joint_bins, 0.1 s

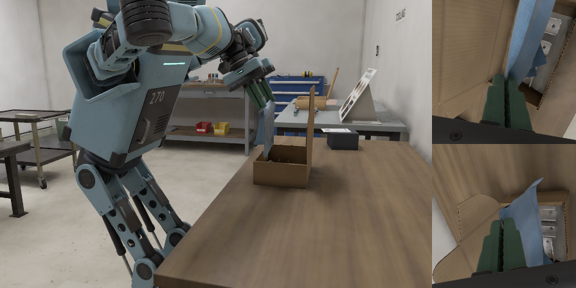R joints 136 42 -102 125 75 -79 -5, 490 -154 256, 50 0 -87, -87 0 -50, 2. L joints 134 15 -100 110 -103 82 7, 489 9 256, 50 0 -87, -87 0 -50, 2. Torso joints 436. Base. Camera 685 -1139 378, -31 92 -23, 95 31 -1

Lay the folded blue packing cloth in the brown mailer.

128 128 128 128 128 128 128 7 128 128 128 128 128 128 128 7 128 128 131 128
